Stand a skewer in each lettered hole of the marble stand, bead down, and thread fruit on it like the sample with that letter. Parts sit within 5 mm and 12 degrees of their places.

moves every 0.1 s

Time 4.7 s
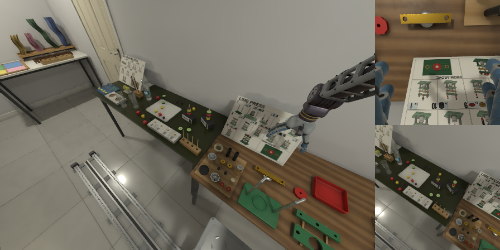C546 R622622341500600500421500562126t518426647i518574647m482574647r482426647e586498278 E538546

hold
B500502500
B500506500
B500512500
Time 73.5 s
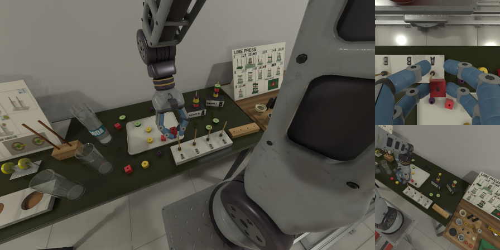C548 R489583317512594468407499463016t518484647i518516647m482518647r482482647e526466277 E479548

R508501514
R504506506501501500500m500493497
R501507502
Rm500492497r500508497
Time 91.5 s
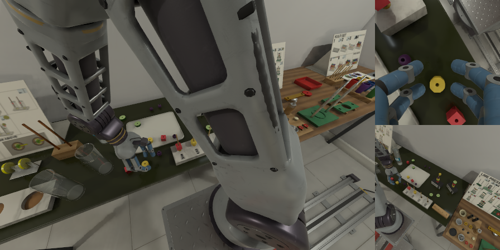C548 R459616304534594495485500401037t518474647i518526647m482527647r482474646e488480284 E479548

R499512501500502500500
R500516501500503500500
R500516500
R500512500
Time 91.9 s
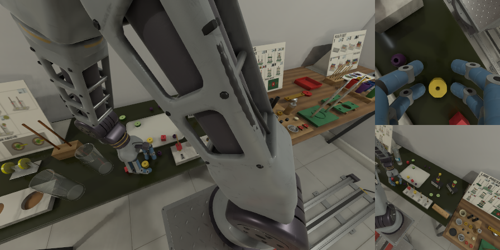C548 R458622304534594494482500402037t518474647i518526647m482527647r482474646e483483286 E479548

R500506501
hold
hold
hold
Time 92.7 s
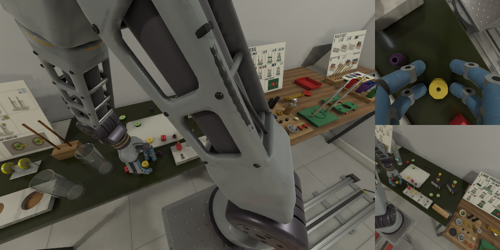C548 R458623304534594494482500402030t518478647i518524647m482524647r482477646e482483287 E479548

Rt500506500i500495500m500495500r500505500
Ri500495500m500495500r500505500
Rt500502500i500498500m500498500r500501500
Rt500505498i500493498m500493498r500506498
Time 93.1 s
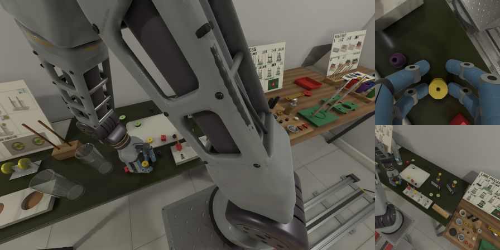C548 R458623304534594494482500402021t518482647i518519647m482521647r482480647e482483287 E479548

Rt500501500i500498500m500496500r500502500
R500499500t500499500r500503500
R500493500m500497500
R500485500i500501500m500496499
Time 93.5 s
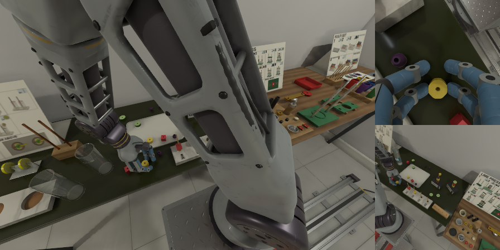C548 R459622304534594494482500402018t518483646i518517647m482520647r482480647e483483286 E479548

R500472501r500504499
R500461502m500495499
R501455501r500505499
R503455500
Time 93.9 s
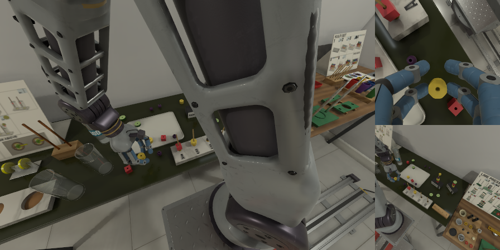C548 R459604304533594494482500402019t518482646i518518646m482519647r482481647e494476282 E479548

R509459503m500495498
R516466507500499500500m500494498r500506499
R524474510
R532481513500499499500m500494498
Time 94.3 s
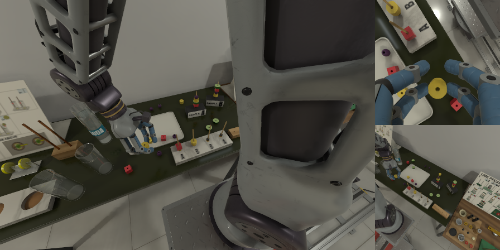C548 R465591307533594494483500401019t518482646i518518646m482519647r482481648e507470277 E479548

R539487517500499499500r500507498
R544490520m500493498
R547493521500498500500r500507497
R548495521r500508497
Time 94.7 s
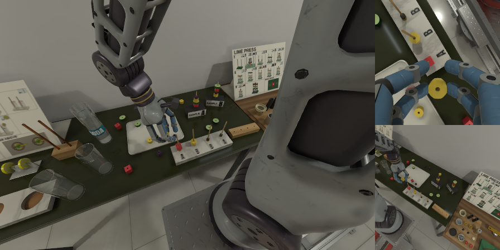C548 R486586316533594495485499401019t518482646i518518646m482519647r482481647e520467274 E479548

R548494521
R547493521501498499500
R548492522m500492497r500508497
R548493522500498499500
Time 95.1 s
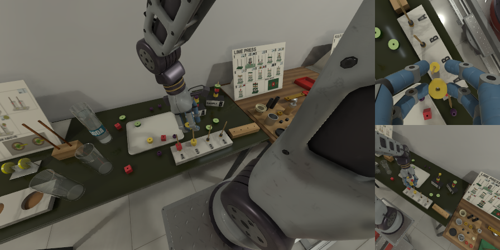C548 R507583325533594495487500401019t518482646i518518646m482519647r482481647e530465270 E479548

R545494521r500509497
R538497518
R528503513501499499500m500491497
R518510508
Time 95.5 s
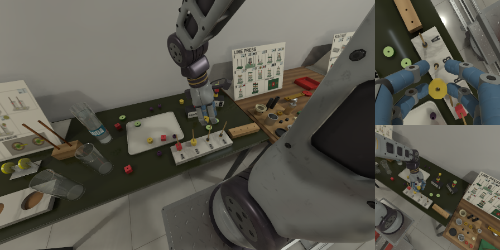C548 R522583332533594496488499401019t518482646i518518646m482519647r482481647e534465268 E479548

R508511504
R502509501r500510497
R500505500m500490497
hold
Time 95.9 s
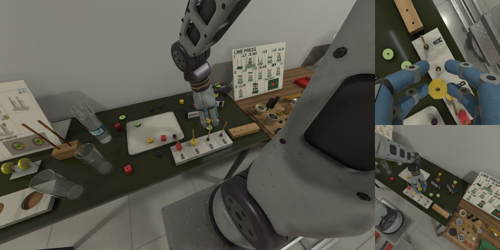C548 R523586332534594496489500401019t518482646i518518646m482519647r482481647e533465271 E479548

hold
hold
Rr500511496
Rm500489496
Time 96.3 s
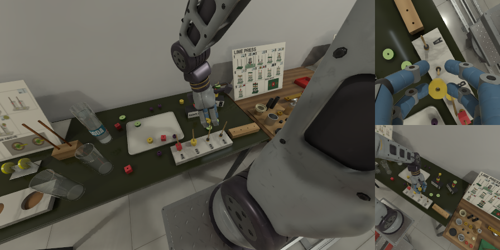C548 R523586332534594496489500401019t518482646i518518646m482519647r482481647e533465271 E479548

hold
hold
R506501498
R511503497m500488496r500511496
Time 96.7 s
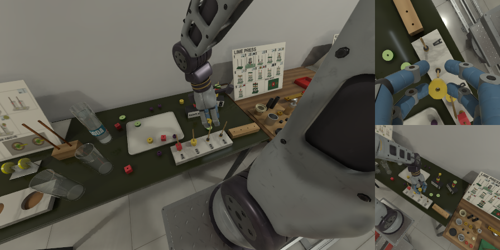C548 R525587332534594496489500401019t518482646i518518646m482519647r482482647e533465271 E479548

R511504497500500501500r500512496
R507504499
R503505499
R501508500
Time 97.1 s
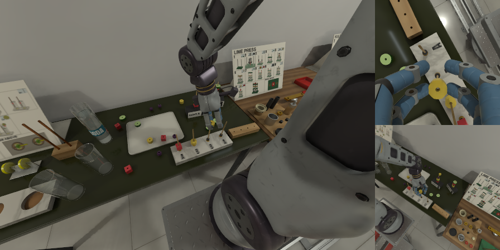C548 R528589331533594496489500401019t518482646i518518646m482519647r482482647e534465270 E479548

R499513500500500499500m500487496
R498520500499500497500
R498529501498500497500r500513496
R499535501498500497500
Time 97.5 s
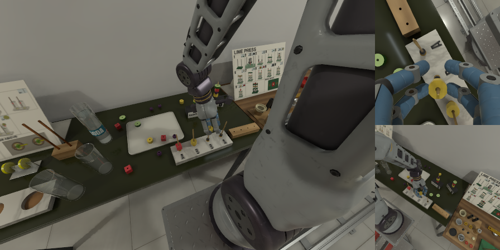C548 R527599331536593494488498401019t518482646i518518646m482519647r482481647e529466279 E479548

R499536502499500497500
R498533501499500497500
R498524501m500486496
R499514500
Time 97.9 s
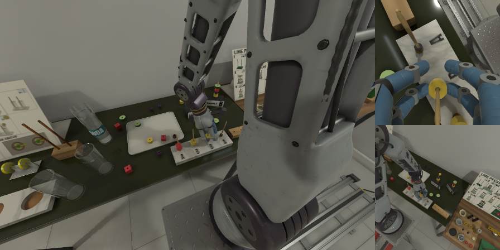C548 R527611332540591493488497401019t518482646i518518646m482518647r482481647e521471294 E479548

R500506500r500514496
hold
Rm500486495
Rr500514495
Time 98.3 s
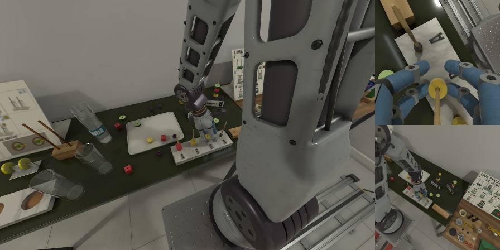C548 R526612332540592493488497401019t518482646i518518646m482518647r482482647e521472296 E479548

Rt500498500i500502500m500488495r500512495
Rt500495500i500505500m500492496r500508496
Rt500493500i500507500m500495496r500505496
Rm500496497r500504497
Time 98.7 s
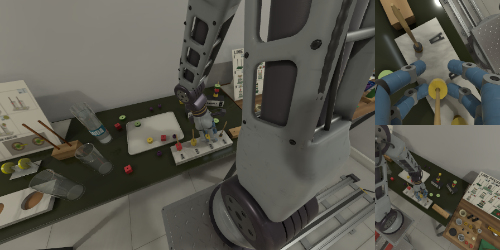C548 R527612332540592493488497401028t518478646i518522646m482519646r482481646e521472296 E479548

Rm500497497r500503498
R500500500m500498498r500502499
Rm500499499r500501499
Rr500500499
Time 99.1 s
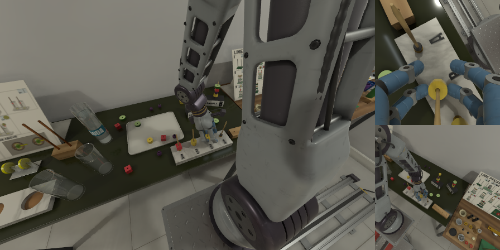C548 R527612332540592493488497401034t518475646i518525646m482520644r482480645e521472296 E479548

Rm500500501r500499500
Rm500501501r500498501
Rm500502501r500498501
Rm500503501r500497501
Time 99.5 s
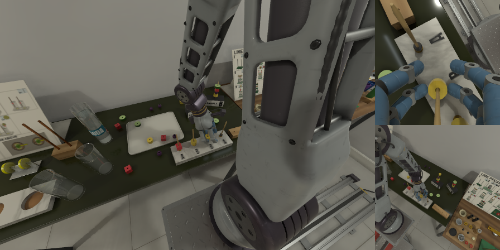C548 R527612332540592493488497401034t518475646i518525646m482521645r482478645e521472296 E479548

R500499500m500504501r500497501
R501493500502500503500r500497501
R502485499504500506500
R502472498503500505500
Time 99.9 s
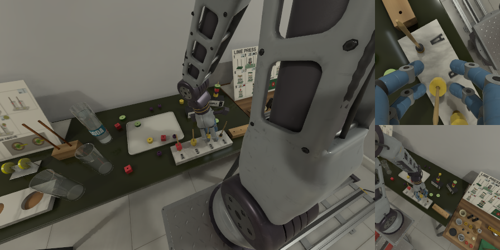C548 R527609332536593496488500401034t518475646i518525646m482524646r482475646e524469290 E479548

R500461499
R498456500
R495458499499502500500
R488465495499505501500
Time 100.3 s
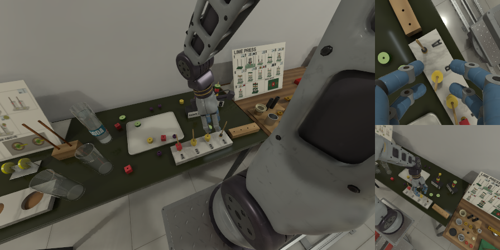C548 R525590331533594496486500401034t518475646i518525646m482525646r482475646e532465273 E479548

R480474492500507501500
R471484488500509501500
R463492486500510501500
R457499482500512502500
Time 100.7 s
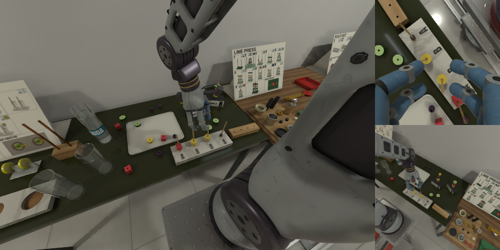C548 R512584325531595492473501404034t518475646i518525646m482525646r482475646e533465268 E479548

R453503479500513502500
R451506478500514503500
R449508478500514503500
R448507478500514503500
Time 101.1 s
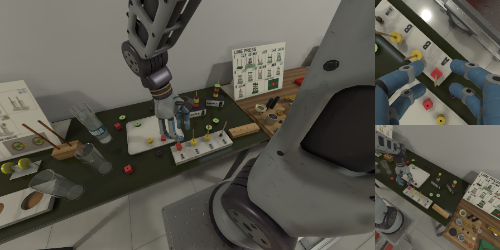C548 R490586316526596487454501411034t518475646i518525646m482525646r482475646e527465272 E479548

R448505478501515503500
R449505478501515503500
R449506479501514503500
R449507480501514503500
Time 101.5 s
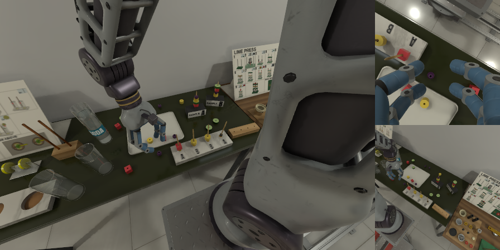C548 R471588308521597485439501421034t518475646i518525646m482525646r482475646e517467275 E479548

R450508481501514503500
R454509482501513502500
R459511484501512502500
R466518487500511502500
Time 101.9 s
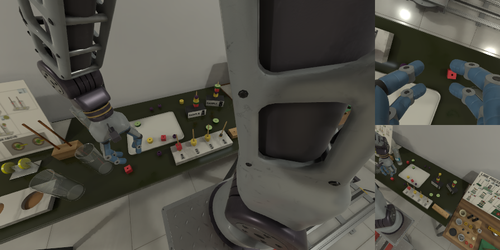C548 R451591300516597484425501434034t518475646i518525646m482525646r482475646e506470277 E479548

R474526490500509502500
R483533493501507501500
R490537496501505501500
R496536498
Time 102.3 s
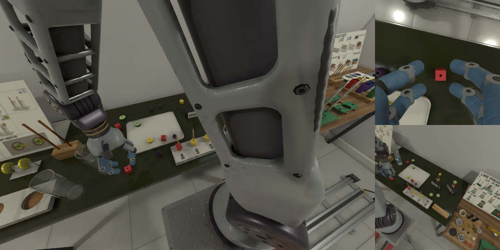C548 R442606296513598483418501443034t518475646i518525646m482525646r482475646e494475280 E479548

R499531498
R500522498
R499514499
R500506499
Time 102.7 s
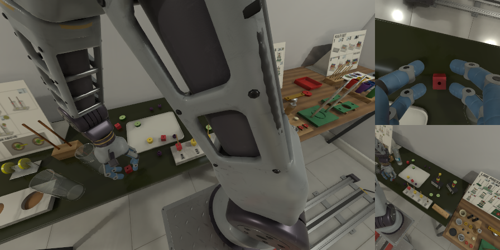C548 R442615296512598483418500443034t518475646i518525646m482525646r482475646e488479283 E479548

R500502500
hold
hold
R500504500500501500500
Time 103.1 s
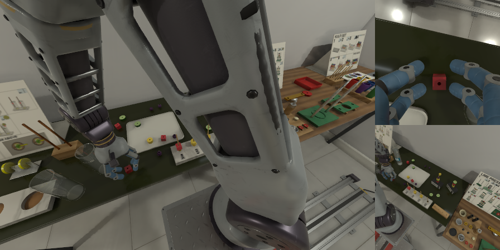C548 R442615296512598483418500443034t518475646i518525646m482525646r482475646e487479283 E479548

R500509500
R499514500500502500500
R499517500
R499515500
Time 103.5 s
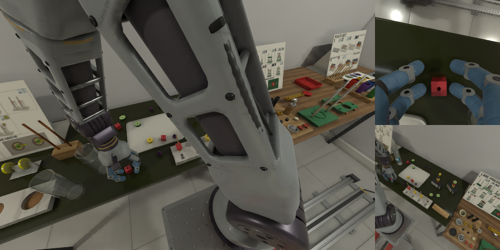C548 R441622296512598483417500445034t518475646i518525646m482525646r482475646e484482285 E479548

R499509500
R499504500
hold
hold
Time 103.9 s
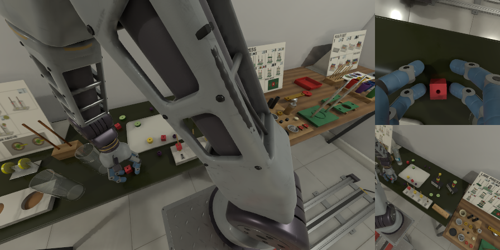C548 R441623296512598483417500445034t518475646i518525646m482525646r482475646e482483285 E479548

hold
hold
Rt500503500i500497500m500497500r500503500
Rt500505500i500495500m500496500r500505500
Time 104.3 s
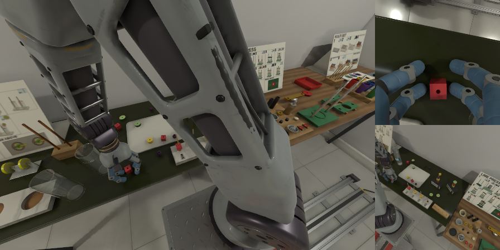C548 R441623296512598483417500445031t518477646i518524646m482523646r482476646e482483285 E479548

Rm500496500
Rt500505500i500495500m500496500r500505500
Rt500505500i500495500m500496500r500505500
Rm500496500
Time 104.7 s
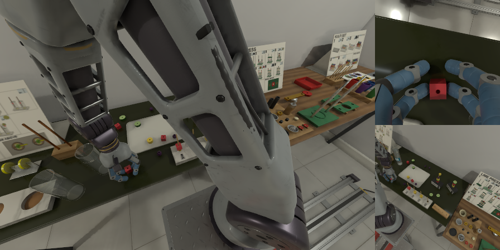C548 R441623296512598483417500445019t518483646i518518646m482519646r482482647e482483285 E479548

Rt500502499i500496499m500496499r500504499
Rt500502499i500495498m500494498r500506498
R500496500t500504499i500494498m500492498r500508498
R501491500r500508498
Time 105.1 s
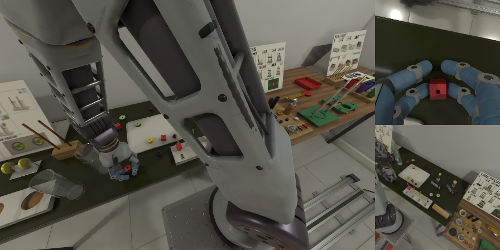C548 R441623296512598483417500445011t518486645i518513645m482518646r482483647e482483285 E479548

R501479500m500493498
R500466499t500497501i500505502m500498500r500501500
R502458500500501500500
R508459503t500497501m500497500r500502500
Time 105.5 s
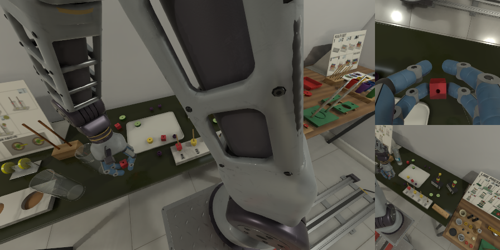C548 R442607296511598483416500445014t518485646i518515646m482519647r482482647e491477281 E479548

R516464507500502500500r500503499
R523471511500503500500m500496499
R531477514500503500500m500495499r500504499
R539483516499503499500r500504499
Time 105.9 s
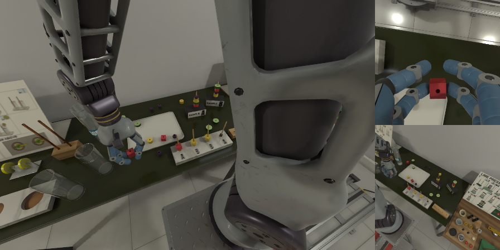C548 R451596300510598483415500448016t518484646i518516646m482518647r482482647e506471278 E479548

R544487518500504499500
R546489520500504499500m500495498r500505498
R548490519500504500500m500494498
R549491518500504500500r500506498
